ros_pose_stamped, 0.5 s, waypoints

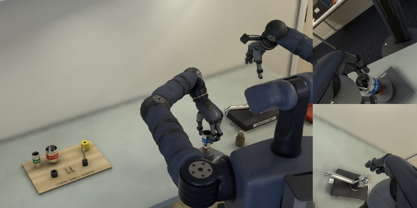R 640 -160 1171, 0 0 -100, 100 0 0, 96, tips 15 -12 123, 21 106 124, 4 106 125, -13 107 122, -28 104 102. L 537 45 971, -2 1 -100, 88 47 -1, 46, tips 15 -16 125, 24 -77 126, 6 -76 125, -10 -41 60, -22 -40 54. Camera -918 562 2101, 82 -19 -54, -23 -97 -1
right_pose: {position: {x: 0.6404, y: -0.1598, z: 1.1707}, orientation: {x: -0.707, y: -0.707, z: 0.000, w: 0.000}}
right_gripper: {position: 0.0960}
right_thumb: {thumb_x: 0.0150, thumb_y: -0.0120, thumb_z: 0.1231}
right_index: {index_x: 0.0211, index_y: 0.1056, index_z: 0.1242}
right_middle: {middle_x: 0.0040, middle_y: 0.1062, middle_z: 0.1253}
right_ring: {ring_x: -0.0125, ring_y: 0.1067, ring_z: 0.1216}
right_little: {little_x: -0.0281, little_y: 0.1044, little_z: 0.1022}
left_pose: {position: {x: 0.5367, y: 0.0449, z: 0.9709}, orientation: {x: -0.515, y: -0.857, z: -0.001, w: 0.010}}
left_gripper: {position: 0.0458}
left_thumb: {thumb_x: 0.0151, thumb_y: -0.0158, thumb_z: 0.1247}
left_index: {index_x: 0.0236, index_y: -0.0769, index_z: 0.1257}
left_middle: {middle_x: 0.0064, middle_y: -0.0763, middle_z: 0.1249}
left_ring: {ring_x: -0.0103, ring_y: -0.0411, ring_z: 0.0599}
left_little: {little_x: -0.0218, little_y: -0.0396, little_z: 0.0541}

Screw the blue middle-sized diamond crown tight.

right_pose: {position: {x: 0.6400, y: -0.1606, z: 1.1707}, orientation: {x: -0.707, y: -0.707, z: 0.000, w: 0.000}}
right_thumb: {thumb_x: 0.0149, thumb_y: -0.0119, thumb_z: 0.1231}
left_pose: {position: {x: 0.5369, y: 0.0450, z: 0.9718}, orientation: {x: -0.049, y: -0.999, z: 0.006, w: 0.005}}
left_thumb: {thumb_x: 0.0153, thumb_y: -0.0156, thumb_z: 0.1247}
left_index: {index_x: 0.0236, index_y: -0.0769, index_z: 0.1256}
left_middle: {middle_x: 0.0064, middle_y: -0.0767, middle_z: 0.1249}
left_ring: {ring_x: -0.0100, ring_y: -0.0392, ring_z: 0.0649}
left_little: {little_x: -0.0217, little_y: -0.0396, little_z: 0.0578}
